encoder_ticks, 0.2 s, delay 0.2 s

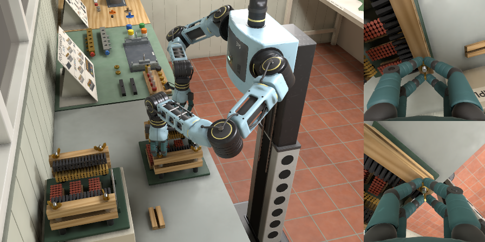R joints 48 44 -78 132 -124 96 43, 298 -109 146, 0 0 -100, -77 -64 0, 0, tips 18 -9 130, 19 4 130, -19 8 131, -19 -5 130. L joints 62 36 -79 102 66 -89 -44, 440 110 146, 0 0 -100, 32 95 0, 0, tips 19 5 129, 19 -9 130, -19 -5 130, -19 9 131. Torso joints 864. Base. Camera 622 1228 1115, -19 -79 -59, -97 24 -1
2600,2552,1158,3552,639,3135,2539,0,18,-9,130,19,4,130,-19,8,131,-19,-5,130,2748,2454,1154,3214,2801,1034,1547,0,19,5,129,19,-9,130,-19,-5,130,-19,9,131,864,0,0,2048

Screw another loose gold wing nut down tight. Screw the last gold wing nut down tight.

2520,2538,1229,3552,599,3176,3001,0,18,11,118,19,-23,110,-19,-23,109,-19,24,109,2792,2460,1102,3213,2832,1066,1049,0,18,-12,119,19,23,109,-19,26,108,-19,-24,109,865,0,0,2048
